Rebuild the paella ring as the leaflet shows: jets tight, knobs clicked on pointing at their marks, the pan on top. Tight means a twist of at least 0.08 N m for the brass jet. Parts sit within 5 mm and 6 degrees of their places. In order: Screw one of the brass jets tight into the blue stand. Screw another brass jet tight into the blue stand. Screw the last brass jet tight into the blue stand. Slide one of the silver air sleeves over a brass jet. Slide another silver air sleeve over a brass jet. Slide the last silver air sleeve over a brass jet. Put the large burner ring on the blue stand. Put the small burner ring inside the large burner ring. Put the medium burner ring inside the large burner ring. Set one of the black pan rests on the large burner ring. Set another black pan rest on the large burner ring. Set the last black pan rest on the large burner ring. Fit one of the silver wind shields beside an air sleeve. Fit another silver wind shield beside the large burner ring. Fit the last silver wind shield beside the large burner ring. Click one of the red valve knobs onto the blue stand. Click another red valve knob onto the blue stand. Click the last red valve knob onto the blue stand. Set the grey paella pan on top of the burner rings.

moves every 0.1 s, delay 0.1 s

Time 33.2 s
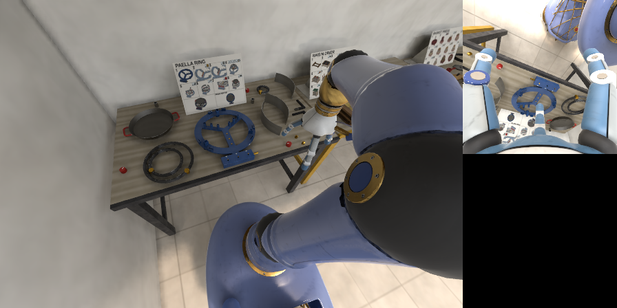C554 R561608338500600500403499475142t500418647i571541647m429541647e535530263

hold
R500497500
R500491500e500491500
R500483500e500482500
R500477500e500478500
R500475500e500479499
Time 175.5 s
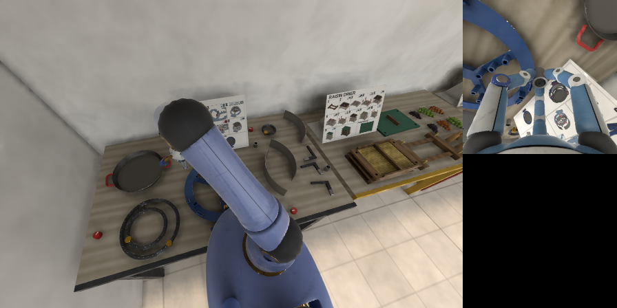C554 R442671364493599513466486593018t500484646i515508646m484509646e482554306

B479456499
B481459499
B482463499
B484467499
B487472500
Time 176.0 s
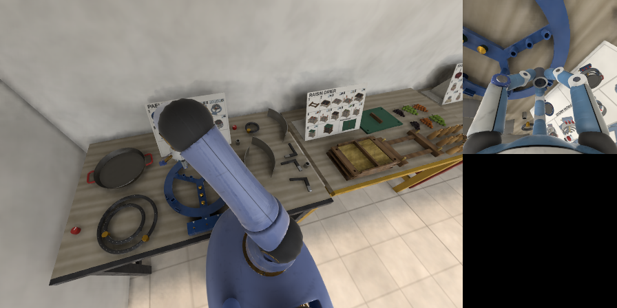C554 R442671364493599513466486593018t500484646i515508646m484509646e480554306

B489477500
B491482500
B494487500
B496492500
hold
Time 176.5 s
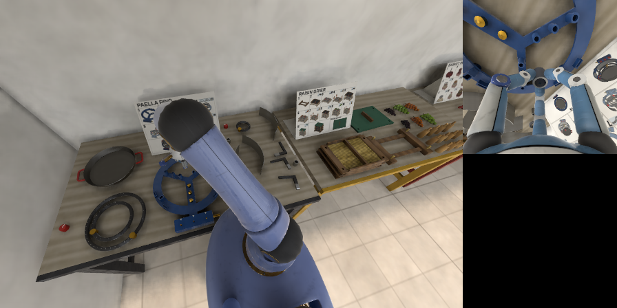C554 R442671364493599513466486593018t500484646i515508646m484509646e480554306

hold
hold
hold
hold
Rt499512494m517490491
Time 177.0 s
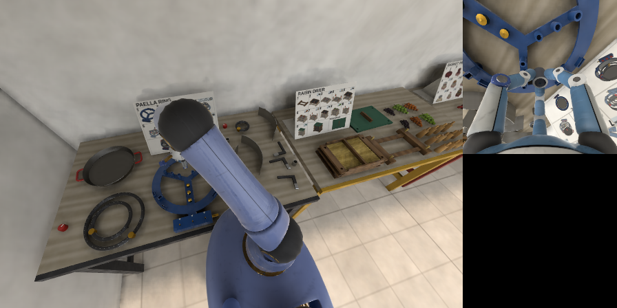C554 R442671364493599513466486593018t500484646i515508646m484509646e480554306

hold
hold
R501503491500496500500
R503507481499492499500
R505513471498488499500
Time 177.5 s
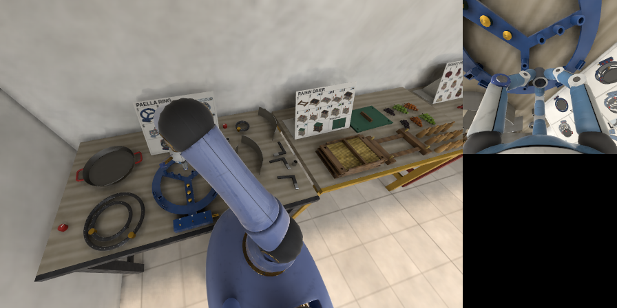C554 R443672361493599512462486592018t500484646i515508646m484509646e480554306

R505519465498485499500
R504520467498485498500
R503518472498488498500
R503513481498493499500t499512494i486494493m517490490
R502508490499496500500
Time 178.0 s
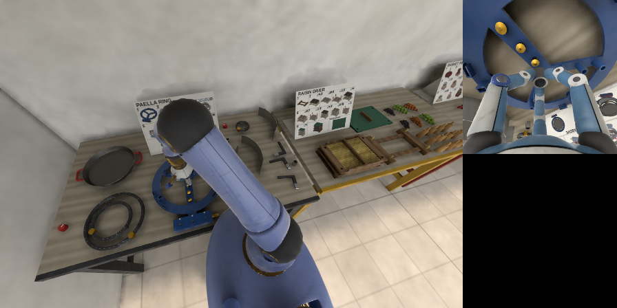C554 R445682344493600507441490580018t500484646i515508646m484509646e480553304

R501504496
hold
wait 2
R500502500
R499504499
R499505499
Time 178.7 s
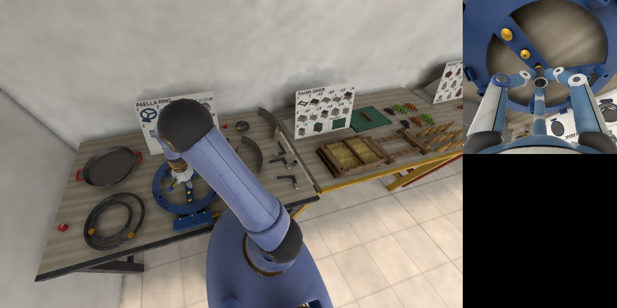C554 R445684343493600507439491579018t500484646i515508646m484509646e480554305

R500505500
R500505501
R500505500
R500505500
R500505500
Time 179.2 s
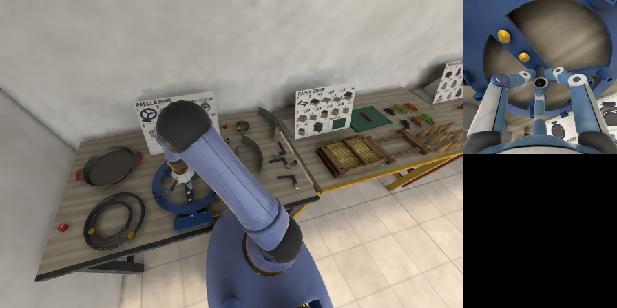C554 R445686343493600507439490579018t500484646i515508646m484509646e479555306

R500506500
R500506500
R500505500
R500503499
hold
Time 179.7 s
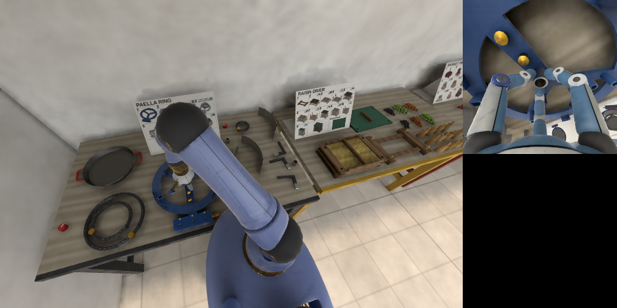C554 R445689343493600507439491579018t500484646i515508646m484509646e477557308

R500500500
hold
Rt499511495i488494494m516491491
Rt500505498i494497498m507496497
Rt500499500i500501500m500500501
Rt500499500i501501500m499500500
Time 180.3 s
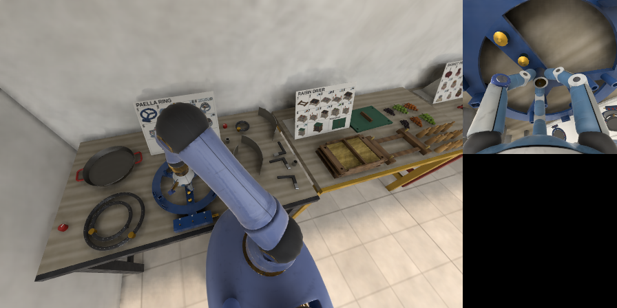C554 R445690343493600507439490579020t500483646i515509646m483509647e477558308

Rt500498500i501501500m499501500
Rt500498500i502501500m499501499
Rt500496499i503502499m497502499
Rt500495500i505503500m496503500
Rt500495500i504502500m497502500
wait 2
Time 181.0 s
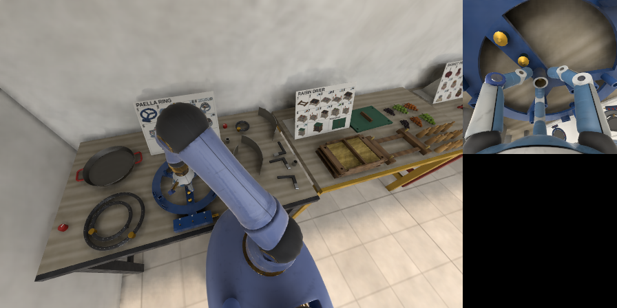C554 R445690343493600507439490579032t500476646i521512646m479512647e477558308

hold
R500495501
R502490504
R508485512
R515483523499499499500t500497500i503502500m497502500
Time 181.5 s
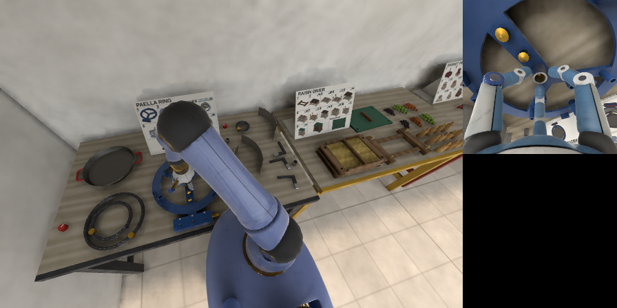C554 R446687344493600507439490579033t500475646i521512646m479512647e478556307

R522484536
R527487545499499499500
R531490550499499499500
R533492552499499498500
R534495552499499498500
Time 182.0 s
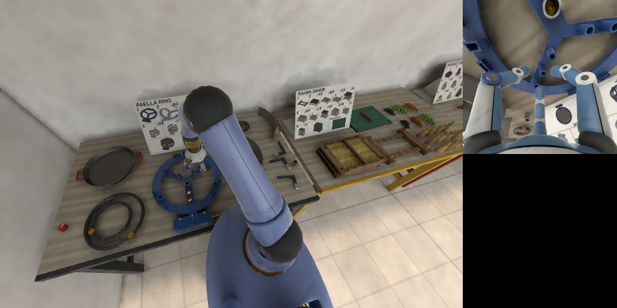C554 R460679367495600505438493578040t500472646i524514646m476514647e489555317

R535499550499499499500
R534501550499499499500
R532503550
R532505551500500499500
R531506551500499499500
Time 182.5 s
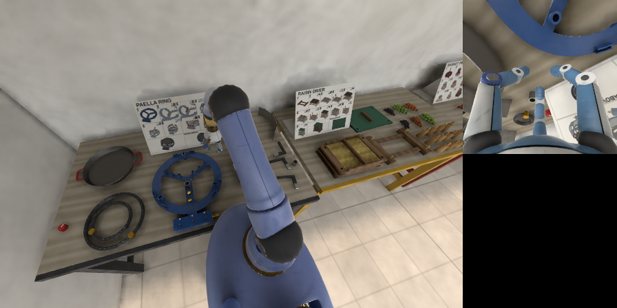C554 R480680398497600501436497577040t500472646i524514646m476514647e500567336

R529509547499499499500e510535526
R525513542e509537524
R519516533501500499500e510534520
R515516525501500499500
R508512515
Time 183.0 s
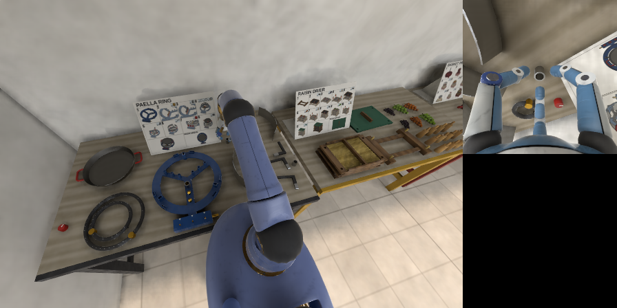C554 R493686417499600499436500576040t500472646i524514646m476514647e505583347

R503508508
hold
hold
hold
R499503499
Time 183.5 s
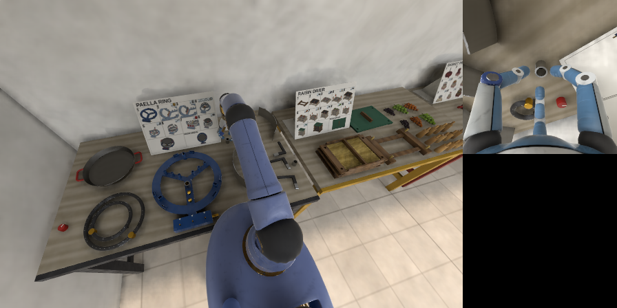C554 R494689421499600500435499576040t500472646i524514646m476514647e507590350

R498507499500499500500
R497511499
R498514500
R499512500
R500508500
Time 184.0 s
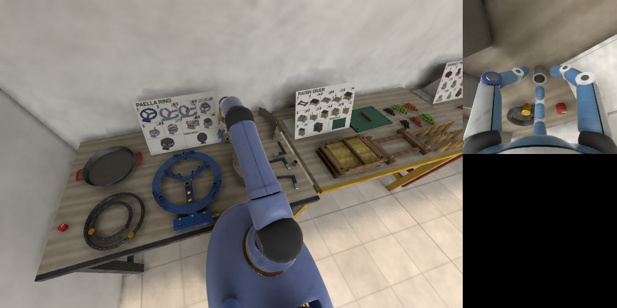C554 R493694420499600500435500576040t500472646i524514646m476514647e506593350

R500504500
hold
hold
Rt500502500i498499500m502498500
Rt500504500i496498500m504497500
hold
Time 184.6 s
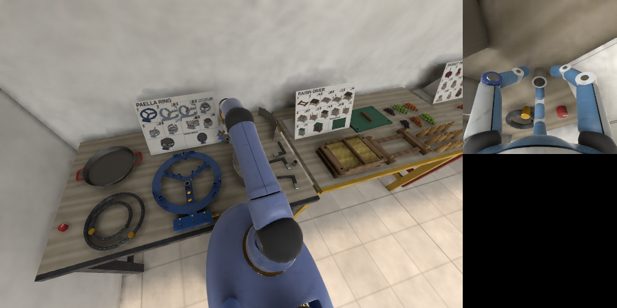C554 R493696420499600500435499576038t500473646i524514646m476513647e506594351

Rt500504500i496498500m505498500
Rt500504500i496498500m505498500
Rt500504500i496498500m505498500
Rt500504500i496498500m504497500
Rt500504500i496498500m505497500
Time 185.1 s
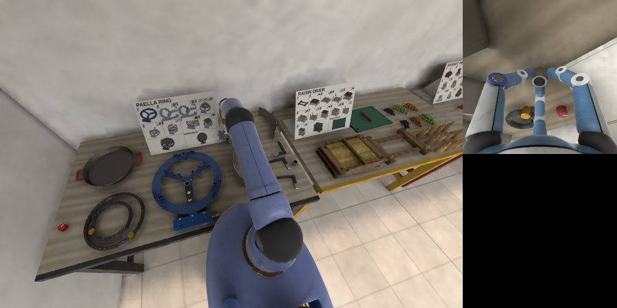C554 R493696420499600500435499576024t500480646i518511646m483510647e506594351

Rt500504500i496497500m505497500
Rt500501499i498498499m503498498
Rt500506497i492495496m509494495
Rt500511495i486492492m515491491
Rt500513494i484492491m516491490
R500499499
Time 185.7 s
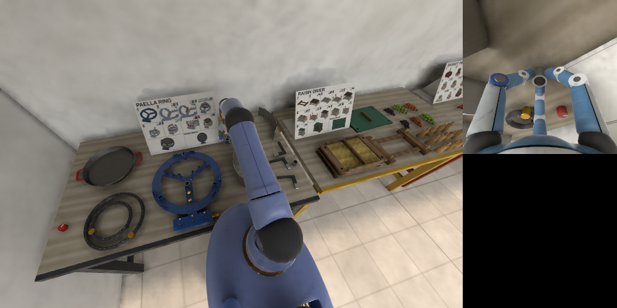C554 R493696420499600500435499576019t500482646i516508646m485508647e506594351

R500495497
R498490492m516490491
R494487480500501500500
R490484467500502500500
R487487452500503499500
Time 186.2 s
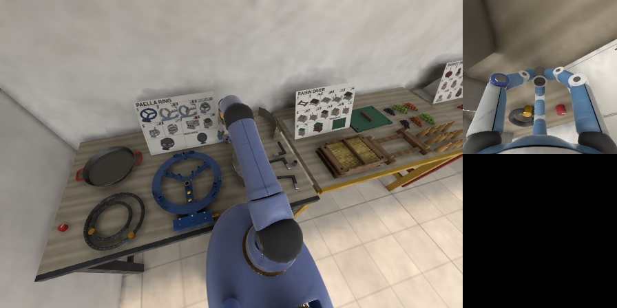C554 R491691414499600501435499576018t500483646i515508646m485509646e504582345

R485491442499503499500
R483493440499503500500
R482493440499503500500
R481492440499503500500
R479491440498504500500
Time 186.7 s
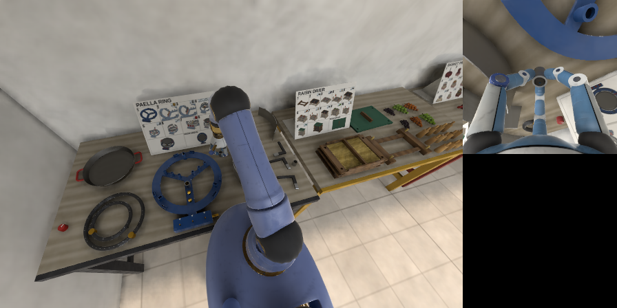C554 R483687386499600502439498580018t500483646i515508646m485508646e498564333

R476491442498504500500i485494493
R471492443499503500500
R467493447499503499500
R464494451499503499500
R462495455499503500500e479494468
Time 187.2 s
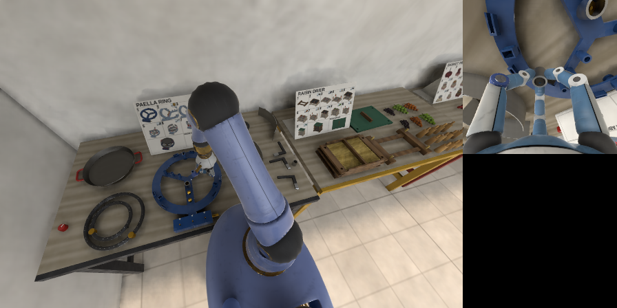C554 R469682354499600501445499583018t500483646i515508646m485508646e490552314

R464496461499503500500
R469501469499502500500
R474505477499502500500
R482505487
R489503493
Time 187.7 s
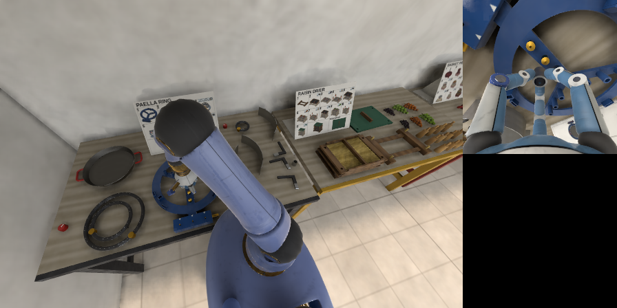C554 R451682334500600500449500586018t500483646i515508646m485508646e480551301

R495502497t500511495i484495492
R498501499500500501500
R500500500
hold
hold
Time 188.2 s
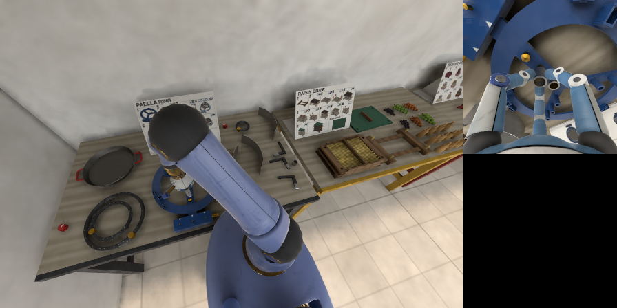C554 R448683333499600500449499586018t500483646i514509646m485508647e479552300

hold
R500501501
R500502503
R500503503
R501504502
R500505501
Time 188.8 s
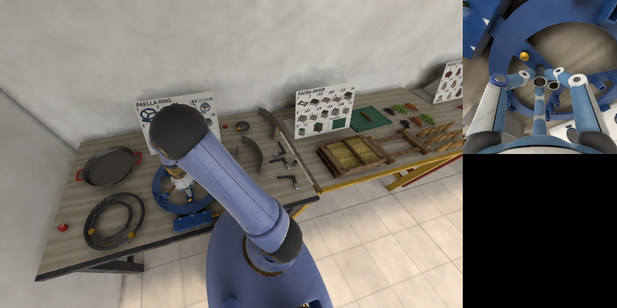C554 R448684334499600500449500586018t500483646i514509646m485508647e478553301

R500505500
R500505499
R500505499
R500505500
R500505500
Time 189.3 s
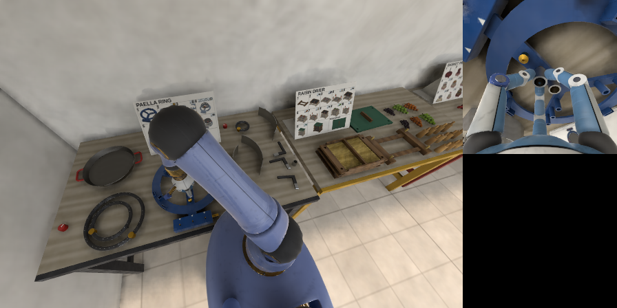C554 R448687333499600500449500586018t500483646i514509646m485508647e477555302

R500505500
R500505500
R500504500
hold
hold
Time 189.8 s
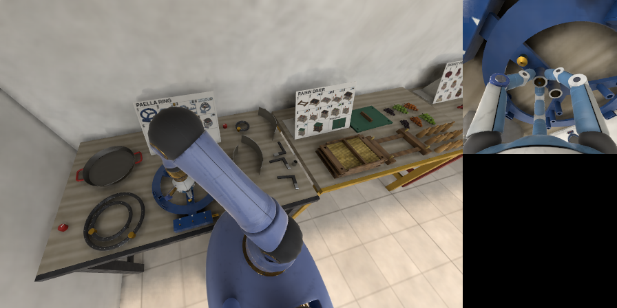C554 R448689333499600500449499586018t500483646i514509646m485508647e476556303

Rt500506497i491496496m511494495
Rt500501499i498499499m502499499
Rt500499500i501500500m499500500
Rt500499500i501501500m499501500
Rt500498500i501501500m499501500
Rt500498500i502502500m498501500
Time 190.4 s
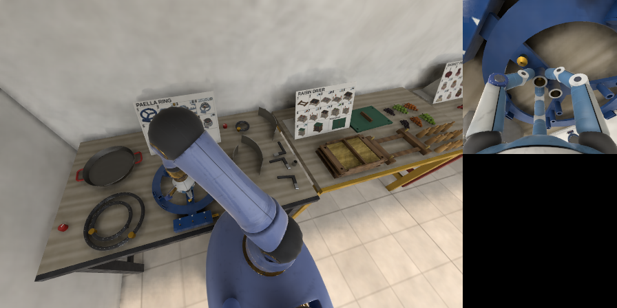C554 R448689333499600500449499586022t500481646i516509646m483509647e476556303

Rt500495500i505503500m495503499
hold
Rm497502500
hold
hold
Rt500499501
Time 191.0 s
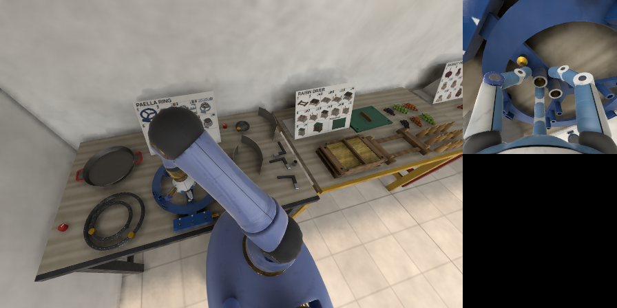C554 R448689333499600500449499586034t500475647i521513646m478512647e476556303

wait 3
R502495501
R505488502500501500500
R514480504500503500500
R525475508500505500500t500498500i503501501m498502500
R538475513500507499500t500497500
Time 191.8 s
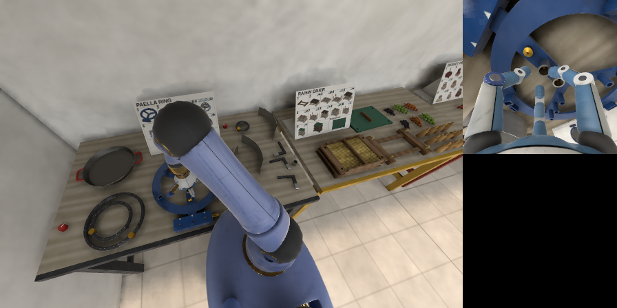C554 R452683335499600501452499588034t500475647i521513646m478512647e480553302

R548478517500509499500
R553482518500510500500i501501500
R556484519500510500500
R556488520499511499500
R556492520499511499500
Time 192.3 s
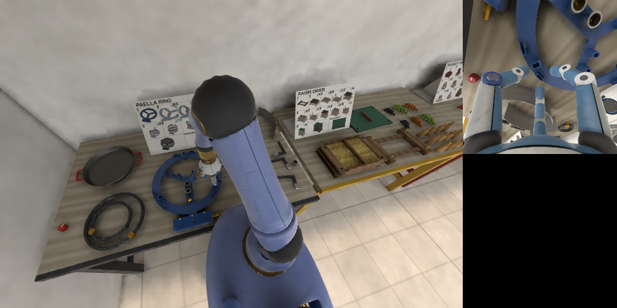C554 R480672345499600501468499595040t500472647i524514647m476514647e497542303

R557496521500510499500
R559501520500510499500
R559504520500511499500
R558506519500511499500e516506519
R558509519500510499500
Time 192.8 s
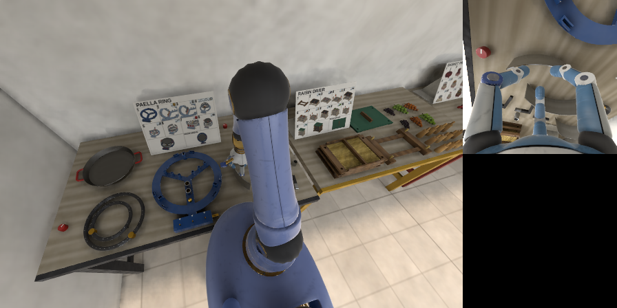C554 R512672356499600500488500599040t500472647i524514647m476514647e510541310

R558510520501510499500
R558509520501510499500
R557508520500510499500
R557509520500510499500
R558510520501511499500
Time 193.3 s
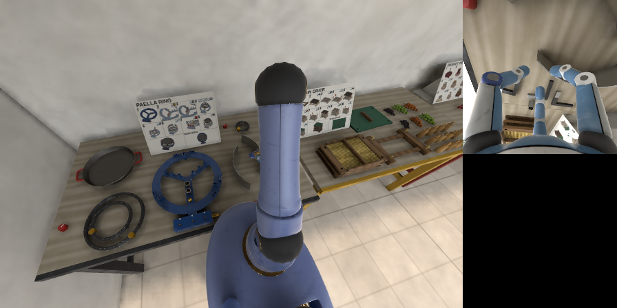C554 R547677368500600500510500600040t500472647i524514647m476514647e526549326

R559510519501511500500
R559510518501510500500
R554510517501509499500
R547511516501508499500
R537513513501507499500
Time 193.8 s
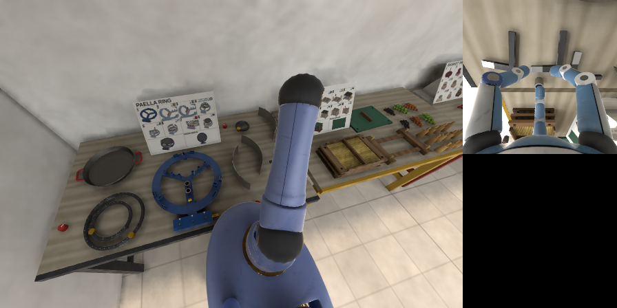C554 R577683378500600500528500596040t500472647i524514647m476514647e542561336

R527513509500505499500
R517511506500503499500e507514508
R509507503501502500500e503509505
R503503501e501503502
hold
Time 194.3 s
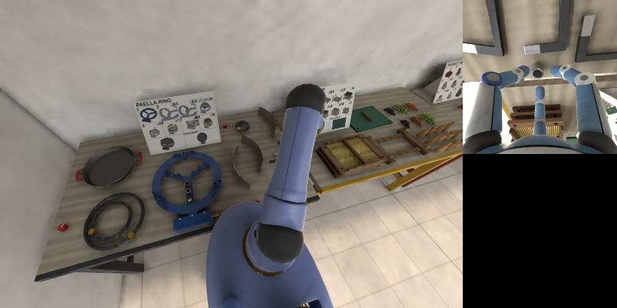C554 R586688381500600500534500594040t500472647i524514647m476514647e546568341

hold
hold
R501503498
R502507497
R502512497
R502515499
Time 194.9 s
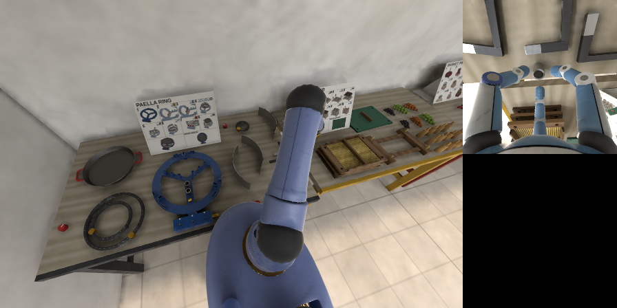C554 R587691381500600501534499594040t500472647i524514647m476514647e548570341

R501513500
R500508500
R500503500
hold
hold
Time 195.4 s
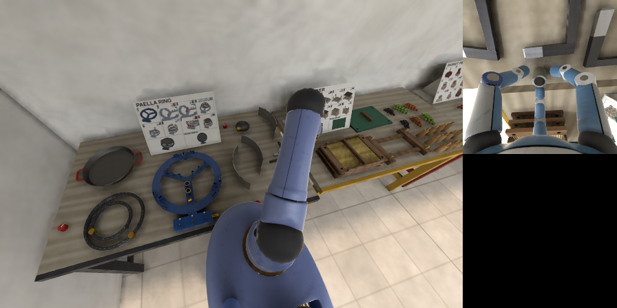C554 R587695380500600501534499594040t500472647i524514647m476514647e549572342

Rt500506500i495497500m505497500
hold
Rt500506500i495497500m505497500
Rt500506500i495497500m505497500
Rt500506500i495497500m505497500
Rt500506500i495497500m505497500
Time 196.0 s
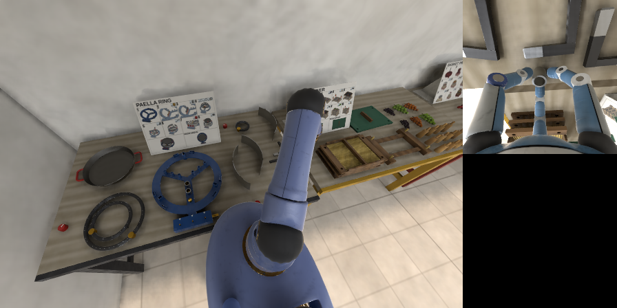C554 R587695380500600501534499594026t500479647i519511647m482511647e549572342

Rt500506500i495497500m505497500
Rt500505497i494496496m506496496
Rt500509494i487493492m512492492
Rt500513492i482490489m517490489
Ri484490491
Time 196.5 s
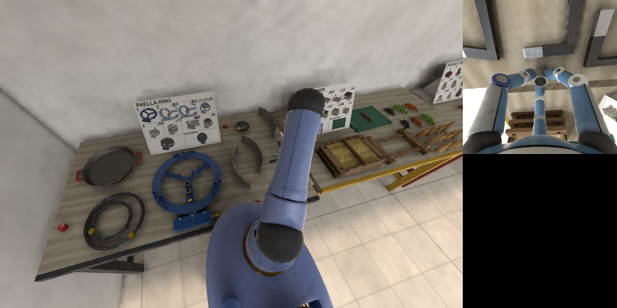C554 R587695380500600501534499594019t500483646i515509646m485509646e549572342

hold
hold
R498495499500499500500i484491491
R494488497
R485480494500498500500
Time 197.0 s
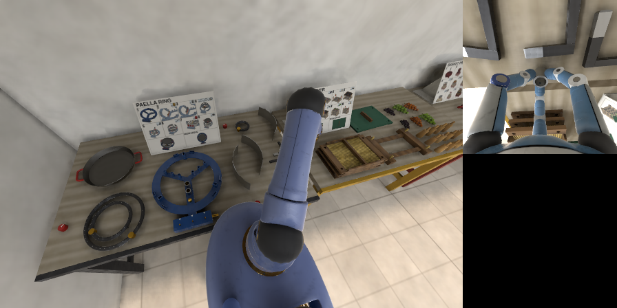C554 R586694380500600501533499594018t500484646i515509646m485509646e548572342

R475474490500496500500
R464473485500494500500
R455475481499493500500
R449478479499493500500
R446481479499493500500
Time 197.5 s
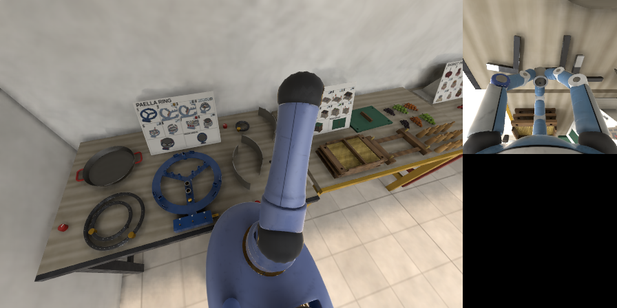C554 R568681372500600501524498597018t500484646i515509646m485508646e538557333

R446484478499492501500
R445486478499492501500
R444491477499492500500t500512495m517492492
R444496476499492500500
R444499476499492501500
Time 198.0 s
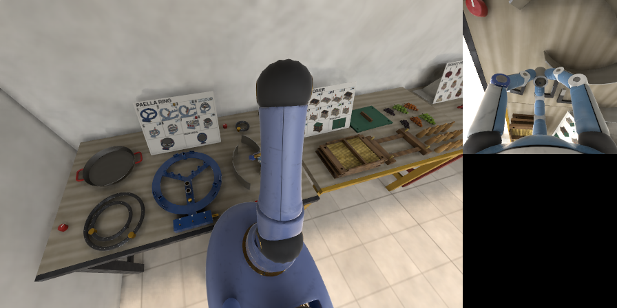C554 R538673360501600502509498600018t500484646i515509646m485508646e523544319

R443501476499492501500
R443503476499493501500
R443504477499493501500
R444504477499492500500
R444503476500492500500
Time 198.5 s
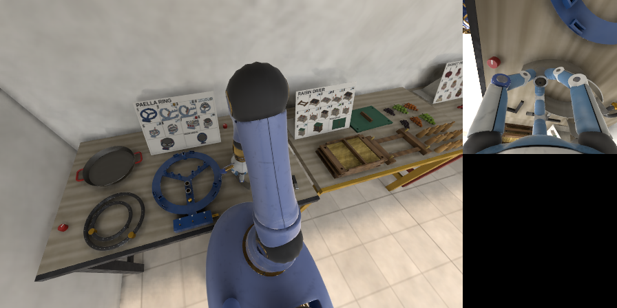C554 R507675346500600501494499600018t500484646i515509646m485508647e510541309

R443503477500492501500e472502483
R443503478499492501500m517493490
R442504477499492501500
R444505477500493501500
R446506477500493501500
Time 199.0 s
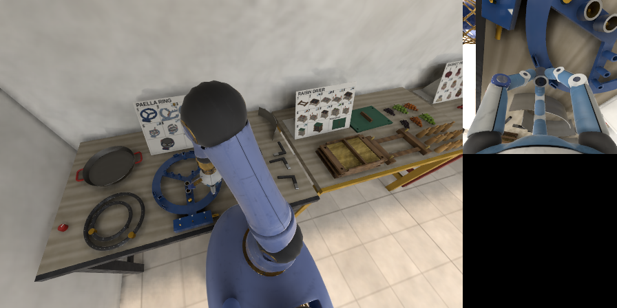C554 R475677333501600501479500598018t500484646i516509646m485509646e494542299

R449507479500493501500
R458509483500495501500
R469510488500496501500
R481507493
R490504497500499501500
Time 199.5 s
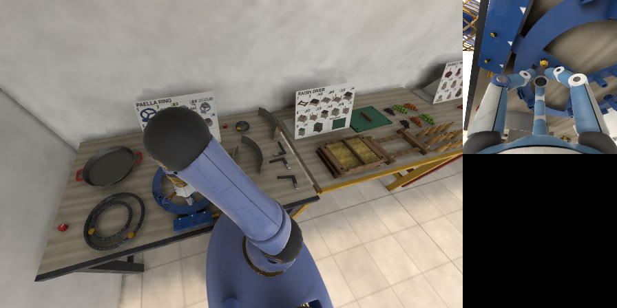C554 R452682324501600501469499595018t500484646i516509646m485509646e480548293

R496502499
hold
R500500500
hold
hold
R500502501
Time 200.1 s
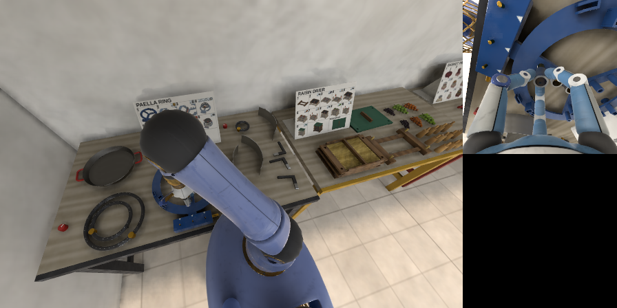C554 R451683323500600501469499595018t500484646i516509646m485509646e478550293

R500504502
R500505502i482492490m516494491
R501506501
R501506500
R500505499
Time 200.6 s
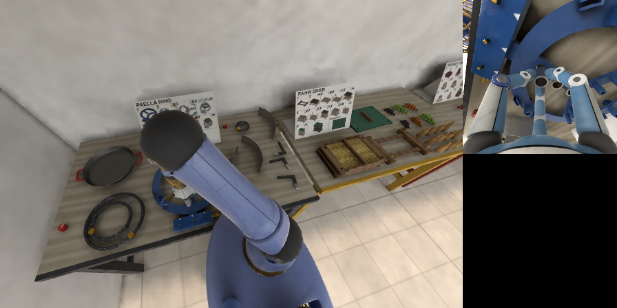C554 R451686324500600501469499595018t500484646i515509646m485509646e477551295

R499505500
R500506500
R500505500
R500505500
R500505500
